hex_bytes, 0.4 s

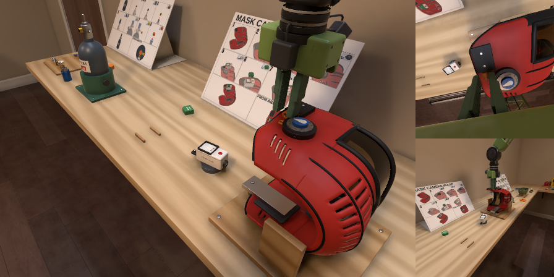R 133 244 407, 0 100 0, 67 0 -75, 17. Camera 462, 0 59 81, 100 -1 0

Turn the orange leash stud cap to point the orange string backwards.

7FF7BA7FE8008007FFD75
